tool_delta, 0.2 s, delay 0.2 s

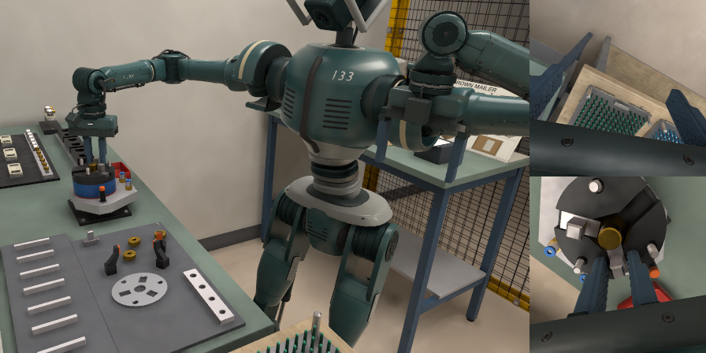R -418 415 1059, 0 100 0, -100 0 -6, 22. L 264 234 668, 0 100 0, 77 0 -64, 110. Base. Camera 536, 2 38 93, 100 -6 0

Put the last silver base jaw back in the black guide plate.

R500500490500500500504 L500500500 B500500500
